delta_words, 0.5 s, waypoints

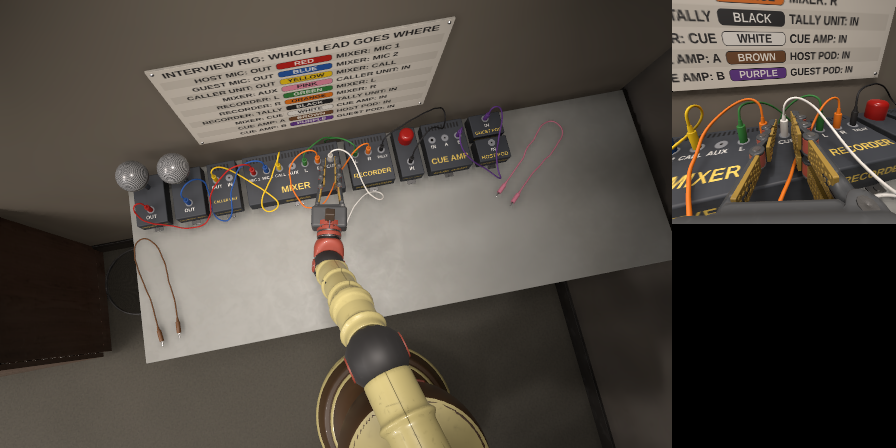R -23 1216 421, 1 8 100, 100 0 -1, 23. Base. Camera 1294, -1 98 21, 100 1 0

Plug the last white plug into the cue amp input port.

R right 3 up 56 near 80 tipnear 31 cw 11 tipright 2 open 2 B500500500
